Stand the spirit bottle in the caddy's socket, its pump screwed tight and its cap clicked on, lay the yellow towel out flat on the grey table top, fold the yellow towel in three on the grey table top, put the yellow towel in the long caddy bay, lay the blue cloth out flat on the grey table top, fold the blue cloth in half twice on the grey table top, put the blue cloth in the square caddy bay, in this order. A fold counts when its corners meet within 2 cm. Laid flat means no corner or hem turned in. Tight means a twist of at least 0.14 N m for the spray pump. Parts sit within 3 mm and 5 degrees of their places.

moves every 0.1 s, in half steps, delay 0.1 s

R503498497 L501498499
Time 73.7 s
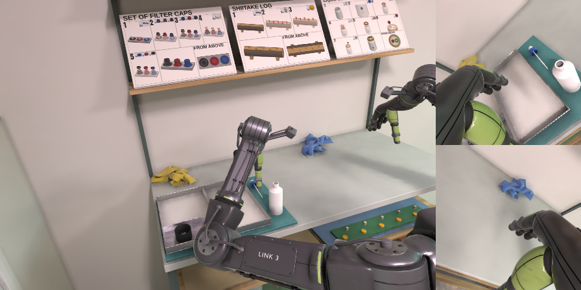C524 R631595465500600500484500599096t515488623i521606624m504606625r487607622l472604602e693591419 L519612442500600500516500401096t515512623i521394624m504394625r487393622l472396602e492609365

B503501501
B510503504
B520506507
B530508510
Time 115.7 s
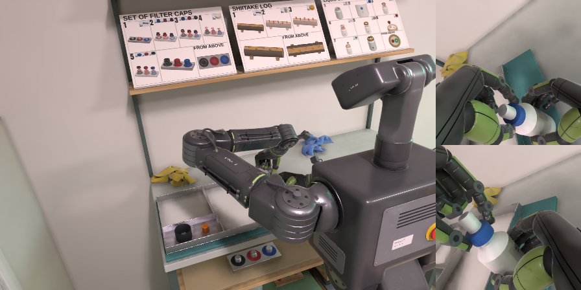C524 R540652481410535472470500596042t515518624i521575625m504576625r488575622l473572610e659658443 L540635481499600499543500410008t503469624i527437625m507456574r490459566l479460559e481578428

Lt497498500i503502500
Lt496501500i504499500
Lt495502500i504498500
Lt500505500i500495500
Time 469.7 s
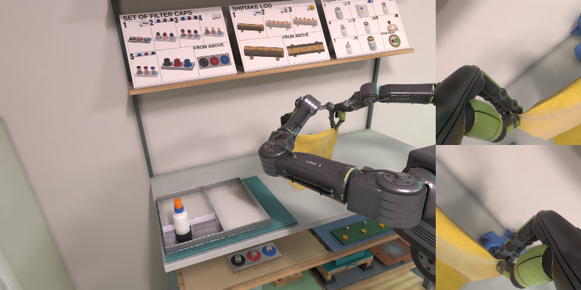C524 R622616542495598520451480585000t515536624i524547624m507548626r490543556l478542551e707575481 L571616527493598520521521405000t515463624i525453625m506454624r490457556l478458551e536593433

hold
hold
R500498497
hold
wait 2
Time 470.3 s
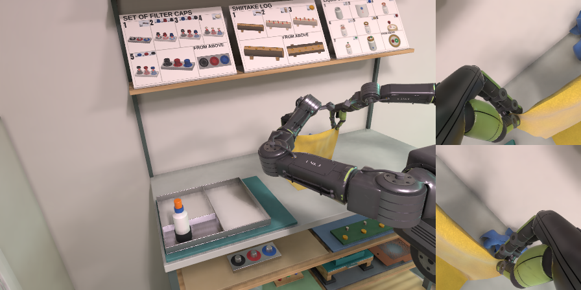C524 R622616541495598519451481585000t515536624i524547624m507548626r490543556l478542551e708575480 L571616526493598519521520404000t515463624i525453625m506454624r490457556l478458551e536593432

R499496496
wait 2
R501498499
hold
R501500496 L501500496
R503502489 L504504490
R506508483 L504508485499500499500
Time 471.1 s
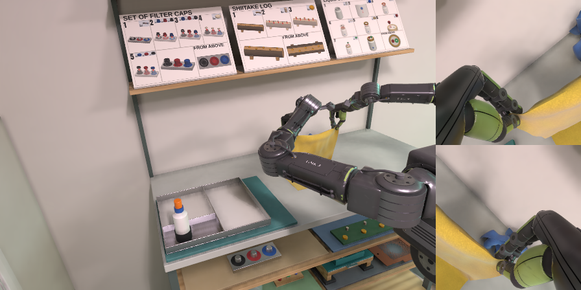C524 R622616541495598519451481585000t515536624i524547624m507548626r490543556l478542551e708574480 L572616526493598519521520404000t515463624i525453625m506454624r490457556l478458551e536593432

R507512479 L505510479
R507516476499500499500 L506512475
R508518473 L508516473497500500500
R508520473497500500500 L508520473
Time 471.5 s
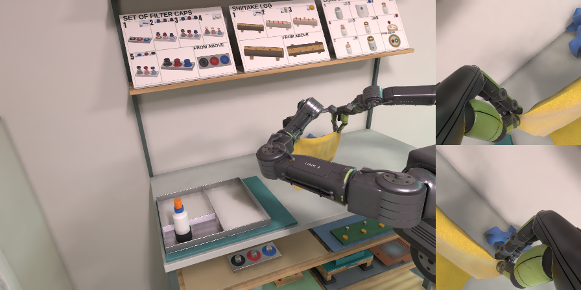C524 R623619537495598518451482585000t515536624i524547624m507548626r490543556l478542551e710575480 L573619522494598518521519404000t515463624i525453625m506454624r490457556l478458551e534594431

R508520473 L508522473
R507522476497500500500 L506522475499500499500
R506522477 L507522476
R505524476497500497500 L510524476497500500500
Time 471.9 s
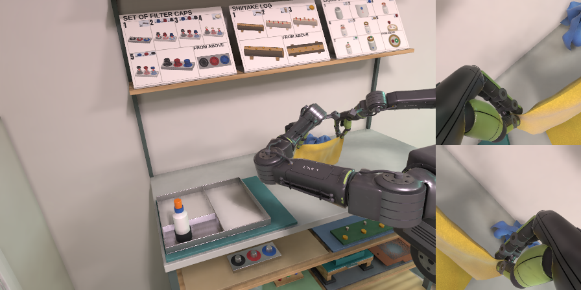C524 R624623532495598517451483585000t515536624i524547624m507548626r490543556l478542551e713577480 L574624517494598517521518404000t515463624i525453625m506454624r490457556l478458551e532597428

R505522476 L509526478497500500500e493504493
R506522477 L507526479
R507524476497500500500 L506524480
R507524479 L506522480497500500500
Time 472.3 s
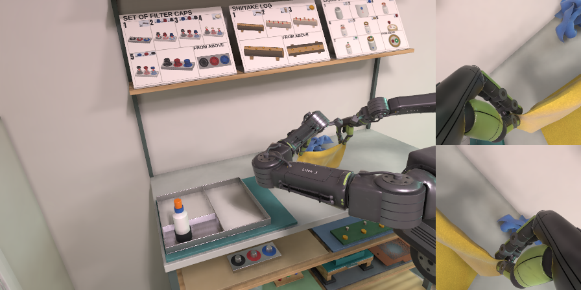C524 R625629527497599516451485586000t515536624i524547624m507548626r490543556l478542551e714579480 L576630512495599516521517404000t515463624i525453625m506454624r490457556l478458551e530599426

R506526480 L505524479
R505524479 L505524479
R507524479497500500500 L506524477499500499500
R509524478 L507524476
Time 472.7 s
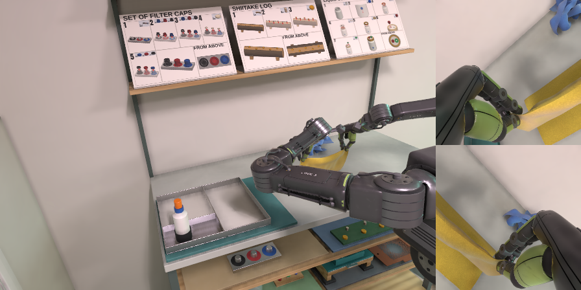C524 R627635523496599515451486586000t515536624i524547624m507548626r490543556l478542551e716582480 L577635508495599514522515404000t515463624i525453625m506454624r490457556l478458551e529602425

R507524476 L507524476
R507522476499500499500 L506522477497500500500
R507520479 L506520477
R505516482e503502500 L506516480
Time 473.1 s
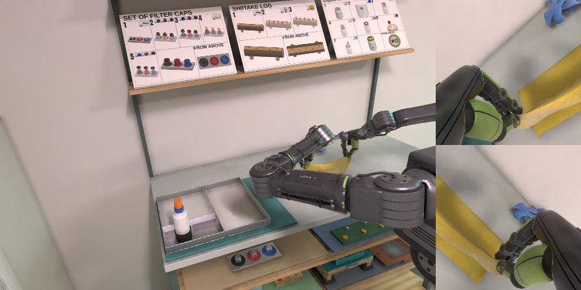C524 R628640518497599513451487586000t515536624i524547624m507548626r490543556l478542551e718584479 L578641503495599513522514403000t515463624i525453625m506454624r490457556l478458551e527605423

R504512485 L504512485
R503506489 L503506492
L501502496
hold
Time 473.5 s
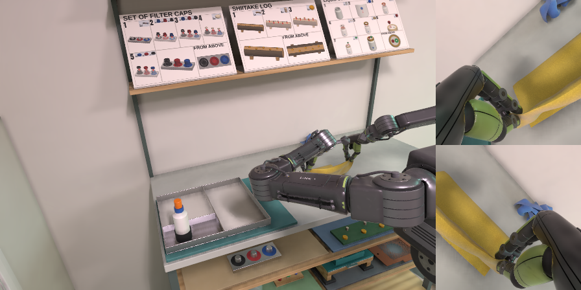C524 R629643515497599513451487586000t515536624i524547624m507548626r490543556l478542551e719585479 L579644500495599513522513403000t515463624i525453625m506454624r490457556l478458551e527606421

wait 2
R501502496497500500500 L501500496
R502506493 L502506493497500500500
R500512492497500500500 L500510492
R500514492 L499510493497502500500
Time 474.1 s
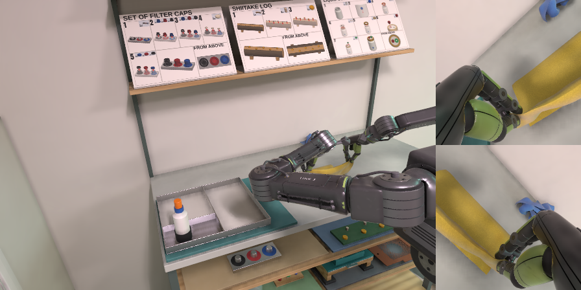C524 R629644515497599511451489586000t515536624i524547624m507548626r490543556l478542551e719585479 L579645500495599512522513403000t515463624i525453625m506454624r490457556l478458551e527606421

R500514494496500499500 L499510496496502499500
R499510499496502499500 L497510500496502499500
R496506507493502498500 L497508508494500497500
R494504514493500498500 L494506514493500498500
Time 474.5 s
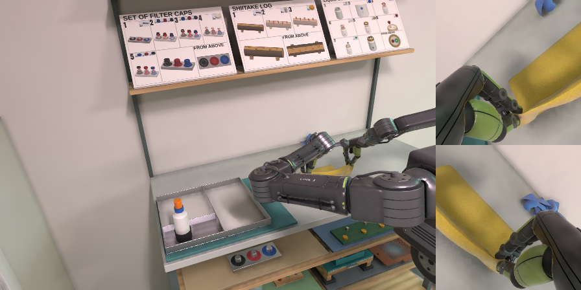C524 R629648514498600509451491587000t515536624i524547624m507548626r490543556l478542551e718587480 L579647499496600509521510403000t515463624i525453625m506454624r490457556l478458551e527607421

R495502518493500498500 L495502518493500498500
R495502518493500498500 L495502518494500497500
R495502518 L495500518496500499500
R494502517497500500500 L494500517497500500500
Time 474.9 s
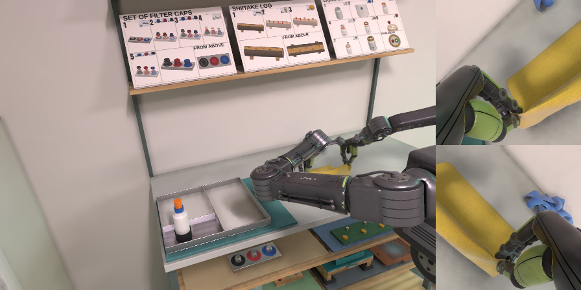C524 R628649518499600503451497587000t515536624i524547624m507548626r490543556l478542551e715587481 L578649503498600504521504402000t515463624i525453625m506454624r490457556l478458551e528607423

R494500517497500500500 L497500517497500500500
R494500517 L496500515
R496500515499500499500 L496500515499500499500
R497500514497500497500 L497500514499500499500
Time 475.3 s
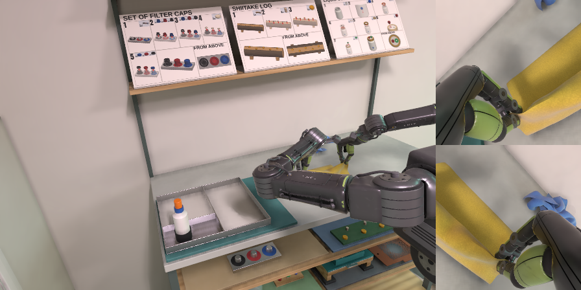C524 R627649522499600501451499587000t515536624i524547624m507548626r490543556l478542551e713587481 L577649507498600501521502402000t515463624i525453625m506454624r490457556l478458551e530607425

R497500511 L497498511497500500500
R498498507 L497498508
R500498503499500501500
hold
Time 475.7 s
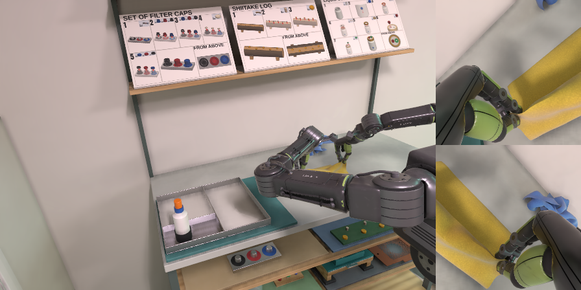C524 R626650524501600500451501587000t515536624i524547624m507548626r490543556l478542551e711587482 L576650510499600499521500402000t515463624i525453625m506454624r490457556l478458551e532607427

R501498499500500500500
hold
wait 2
R501500501 L500500503
R500502506499500499500 L498502507499500499500
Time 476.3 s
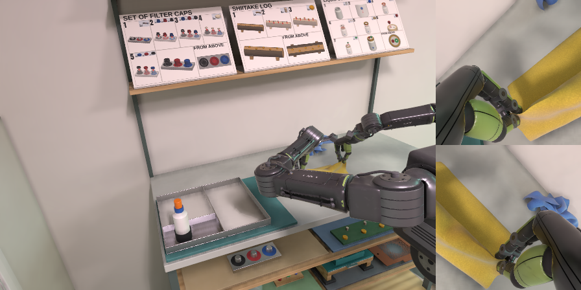C524 R626650525500600499451501587000t515536624i524547624m507548626r490543556l478542551e711587482 L576650510499600499521500402000t515463624i525453625m506454624r490457556l478458551e532607427

R497506511 L498504510
R496506515 L497506514497500500500
R497508517497500500500 L494510517
R498510518 L494510517499500499500
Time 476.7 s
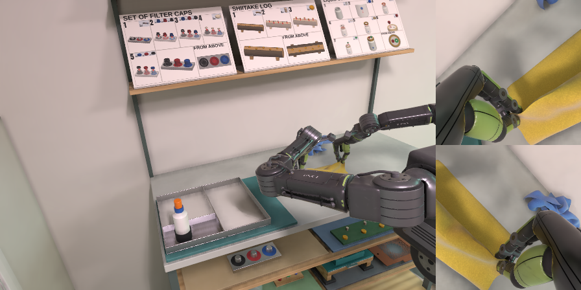C524 R625651527501600498451502587000t515536624i524547624m507548626r490543556l478542551e709588482 L575651513499600498521498402000t515463624i525453625m506454624r490457556l478458551e533607428

R495512518497500500500 L494510517499500499500
R494512517 L494510517e513496513
R496512515 L494512517497500500500
R497512517499500499500 L494512517
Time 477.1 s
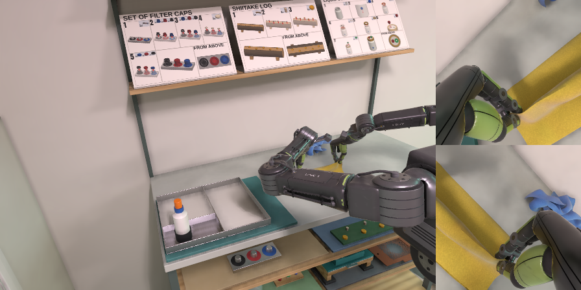C524 R624654532501600496451504587000t515536624i524547624m507548626r490543556l478542551e706590483 L574654517500600496521496402000t515463624i525453625m506454624r490457556l478458551e535608430

R497516517 L496516515
R496516515 L496516515500500500500
R496516513500500500500 L494516514
R496516513 L497516514
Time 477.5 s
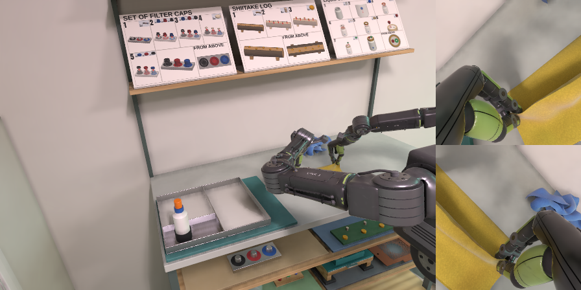C524 R623658536502600495451506587000t515536624i524547624m507548626r490543556l478542551e703592483 L572658521500600495521495402000t515463624i525453625m506454624r490457556l478458551e538608432

R496516513 L496516513500500500500
R496512510500500500500 L497514511
R497508508 L498510507
R499506504 L499506504
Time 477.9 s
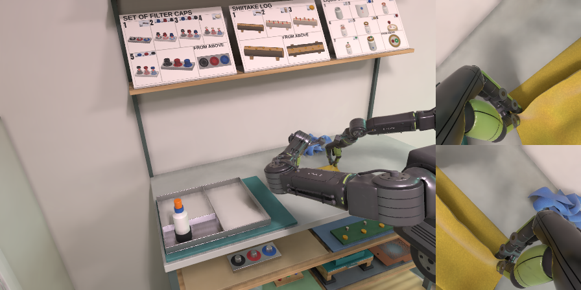C524 R622662539502600494451506587000t515536624i524547624m507548626r490543556l478542551e699595484 L571662524500600494521494402000t515463624i525453625m506454624r490457556l478458551e541610434

R500504500 L499502501
hold
hold
hold
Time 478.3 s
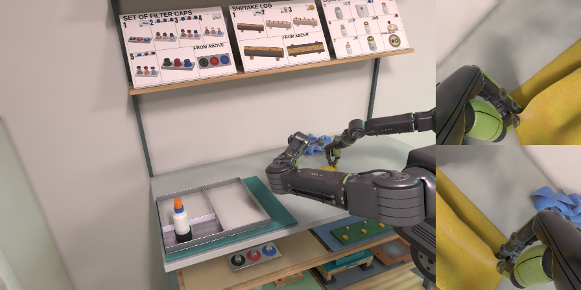C524 R622663540502600494451506587000t515536624i524547624m507548626r490543556l478542551e698596484 L571663525500600495521495402000t515463624i525453625m506454624r490457556l478458551e541611434

R503494494 L502492493
R503490489 L503488489
R504484485 L504484485
R506480483 L505482482
R506476480 L506480477
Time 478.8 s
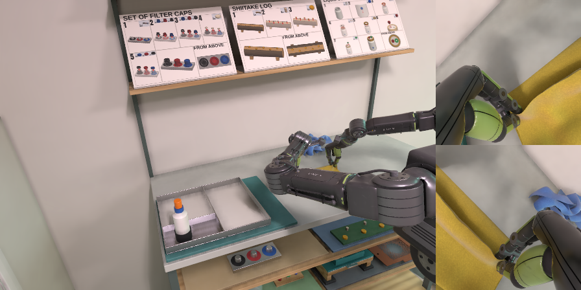C524 R622662538502600494451506587000t515536624i524547624m507548626r490543556l478542551e700595484 L572661523500600495521495402000t515463624i525453625m506454624r490457556l478458551e540610433

R506474477501500501500 L507478476
R507476476 L506478475501500501500
R509478475 L508478473
R508478473503500500500 L508478473503500500500
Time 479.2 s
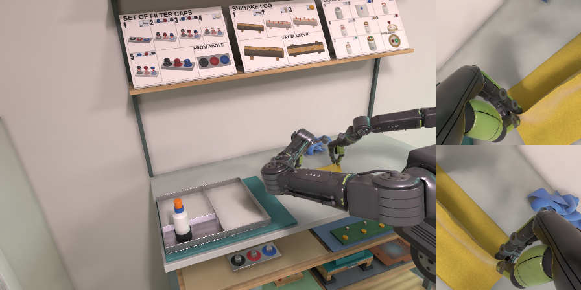C524 R624657534501600495451505587000t515536624i524547624m507548626r490543556l478542551e704592483 L573657519500600495521496402000t515463624i525453625m506454624r490457556l478458551e537609431

R508478473504500501500 L506478475503500500500
R509480472504500501500 L508478473504500501500
R510480473 L509476472504500501500
R509482472503500500500 L509480472504500501500e486490488
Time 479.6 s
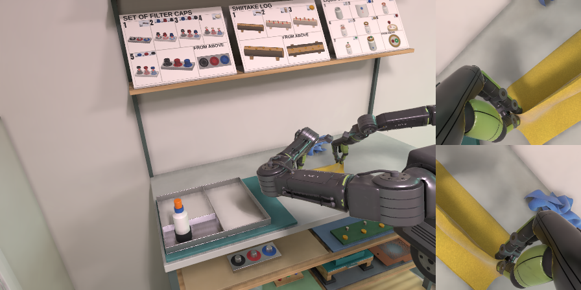C524 R625653528500600498451502587000t515536624i524547624m507548626r490543556l478542551e709589482 L574653513499600498521498402000t515463624i525453625m506454624r490457556l478458551e533608428

R509484472504500501500 L508484473504500501500
R508486470504500501500 L508488470504500501500
R509490469506500500500e517488495 L509488469504500501500
R509492466506500500500 L510490468504500501500
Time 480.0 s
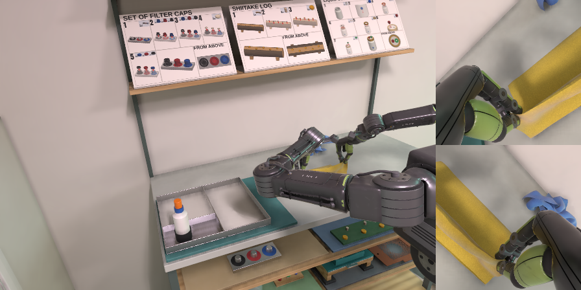C524 R627650523500600501451499587000t515536624i524547624m507548626r490543556l478542551e713587481 L576649508498600502521502402000t515463624i525453625m506454624r490457556l478458551e530607425

R509494466504500501500 L508492468504500501500
R506498475504500501500 L506498475503500500500
R503504483 L506504486
R499508504497500500500 L500506506499500499500
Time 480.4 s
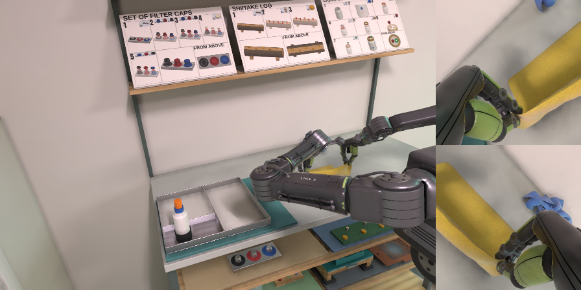C524 R628649517499600505451495587000t515536624i524547624m507548626r490543556l478542551e716586480 L578648502497600505521505402000t515463624i525453625m506454624r490457556l478458551e528607422

R494506523493500498500 L495506524496500499500
R491504531493500498500 L491504531493500498500
R491504531494500497500 L491504531493502498500
R494510525496500499500 L493508524e514496514
